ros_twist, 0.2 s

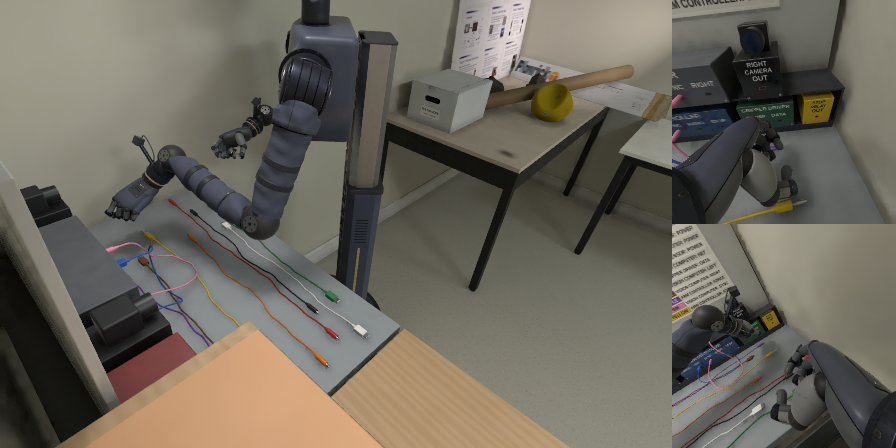R 319 -84 161, 0 87 -50, 100 1 0, 13, tips 17 27 107, 17 67 108, 6 43 74, -10 40 66, -21 39 59. L 571 153 109, 43 -28 -86, -54 -84 0, 14, tips 17 -27 107, 17 -68 108, 6 -44 74, -10 -40 66, -21 -39 60. Base. Camera 58 1108 786, -7 -80 -59, -100 4 6

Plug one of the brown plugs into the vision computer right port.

right_twist: {linear: {x: 0.000, y: 0.000, z: 0.000}, angular: {x: 0.00, y: 0.00, z: 0.00}}
right_gripper: {position: 0.013}
right_thumb: {thumb_x: 0.000, thumb_y: 0.000, thumb_z: 0.000}
right_index: {index_x: 0.000, index_y: 0.000, index_z: 0.000}
right_middle: {middle_x: 0.000, middle_y: 0.000, middle_z: 0.000}
right_ring: {ring_x: 0.000, ring_y: 0.000, ring_z: 0.000}
right_little: {little_x: 0.000, little_y: 0.000, little_z: 0.000}
left_twist: {linear: {x: -0.012, y: 0.069, z: -0.094}, angular: {x: 0.00, y: 0.02, z: -0.35}}
left_gripper: {position: 0.014}
left_thumb: {thumb_x: 0.000, thumb_y: 0.000, thumb_z: 0.000}
left_index: {index_x: 0.000, index_y: 0.000, index_z: 0.000}
left_middle: {middle_x: 0.000, middle_y: 0.000, middle_z: 0.000}
left_ring: {ring_x: 0.000, ring_y: 0.000, ring_z: 0.000}
left_little: {little_x: 0.000, little_y: 0.000, little_z: 0.000}
cmd_vel: {linear: {x: 0.000, y: 0.000}, angular: {z: 0.00}}
